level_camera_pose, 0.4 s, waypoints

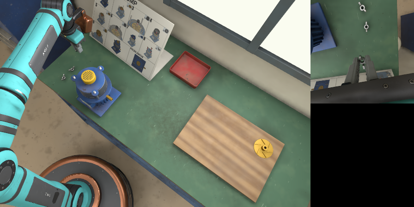R -326 791 573, 0 100 0, -81 0 59, 15. Camera 922, 2 93 37, 100 -2 0
R419698393500600500419500559015

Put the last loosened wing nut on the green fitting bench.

R417723397500600500419500559000
